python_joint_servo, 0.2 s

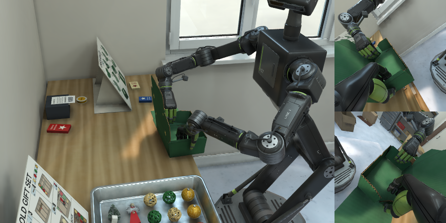R joints 51 39 -58 84 91 -71 -63, 485 -144 851, 4 -1 -100, -7 100 -1, 32, tips 15 22 124, 21 69 126, 4 70 125, -13 70 121, -27 72 109. L joints 51 39 -66 96 84 -60 -41, 439 77 846, 0 -2 -100, -7 100 -2, 15, tips 15 -34 123, 21 -64 125, 5 -65 125, -12 -64 121, -28 -63 109. Torso joints 443. Base. Camera 806 1357 1791, -17 -85 -51, -98 19 2
right.servo_j([0.896, 0.673, -1.005, 1.459, 1.588, -1.248, -1.105])
right.gripper.move(0.032)
right.move_thumb(0.015, 0.022, 0.124)
right.move_index(0.021, 0.069, 0.126)
right.move_middle(0.004, 0.070, 0.125)
right.move_ring(-0.013, 0.070, 0.121)
right.move_little(-0.027, 0.072, 0.109)
left.servo_j([0.895, 0.676, -1.153, 1.684, 1.473, -1.050, -0.719])
left.gripper.move(0.015)
left.move_thumb(0.015, -0.034, 0.123)
left.move_index(0.021, -0.064, 0.125)
left.move_middle(0.005, -0.065, 0.125)
left.move_ring(-0.012, -0.064, 0.121)
left.move_little(-0.028, -0.063, 0.109)
torso.move(0.443)
base.move(0.000, 0.000, 0.000)

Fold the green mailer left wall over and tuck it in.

right.servo_j([0.896, 0.673, -1.005, 1.457, 1.588, -1.248, -1.106])
right.gripper.move(0.031)
right.move_thumb(0.015, 0.024, 0.124)
right.move_middle(0.004, 0.069, 0.125)
left.servo_j([0.892, 0.676, -1.156, 1.681, 1.471, -1.049, -0.719])
left.gripper.move(0.001)
left.move_thumb(0.017, -0.056, 0.114)
left.move_index(0.020, -0.049, 0.120)
left.move_middle(0.004, -0.058, 0.122)
left.move_ring(-0.012, -0.061, 0.120)
left.move_little(-0.028, -0.064, 0.109)
